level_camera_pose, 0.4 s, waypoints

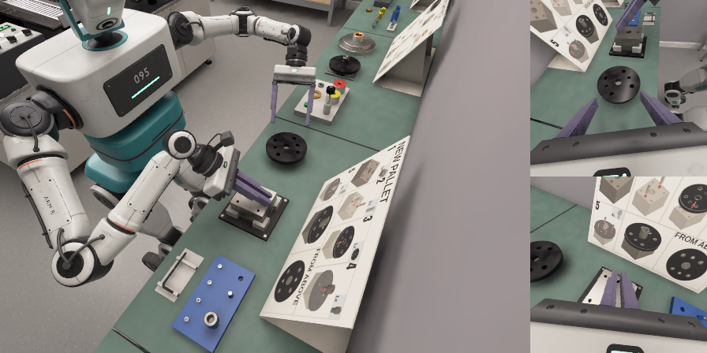R -6 612 405, 71 70 -8, -12 0 -99, 9. L 73 612 706, -10 71 -69, -99 0 14, 100. Base. Camera 695, -1 79 61, 100 1 0
R498653351571570492488500401009 L518653426490571431401500514100 B500500500

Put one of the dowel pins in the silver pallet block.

R498653351570571492488500401024 L518653426489570430401499514100
